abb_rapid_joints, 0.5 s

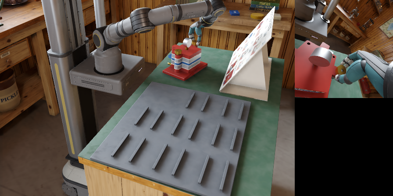R joints -153 -59 -99 71 -21 97 -95, 437 171 124, 0 0 -100, -77 64 0, 29, tips 12 18 104, 18 60 105, 3 60 104. Torso joints 489. Base. Camera 728 -1112 657, -32 77 -55, 92 38 -1
MoveAbsJ [-153.0,-58.9,-99.2,70.6,-20.8,96.9,-95.4], vmax, fine, tool0;
g_MoveTo 29.2;
Set_thumb [12.0,17.9,104.4];
Set_index [18.0,59.7,104.7];
Set_middle [3.1,59.6,104.4];
Set_torso [488.8];
Set_base [0.0,0.0,0.0];

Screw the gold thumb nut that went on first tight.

MoveAbsJ [-152.9,-58.8,-99.2,70.7,-20.7,96.8,-95.1], vmax, fine, tool0;
g_MoveTo 43.8;
Set_thumb [13.1,11.0,104.0];
Set_index [18.1,67.8,105.5];
Set_middle [3.1,66.6,105.4];
